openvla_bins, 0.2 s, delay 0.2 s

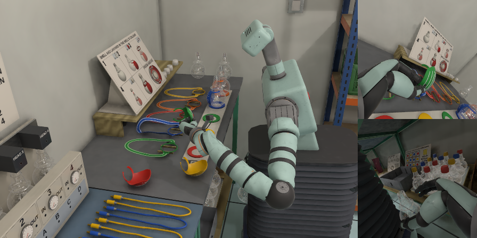R 434 245 1992, 7 82 -56, -100 7 -1, 65, tips 13 1 104, 20 78 105, 6 78 105. L 48 4 1380, 26 -34 90, 96 8 -25, 0, tips 13 -32 104, 20 -40 105, 5 -41 105. Base. Camera 1596, -5 -88 -47

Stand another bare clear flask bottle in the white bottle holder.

127 128 128 128 128 128 204 128 128 128 128 128 128 128 128 128 128 127 128 128 128 128 0 128 128 128 128 128 128 128 128 128 128 128 128
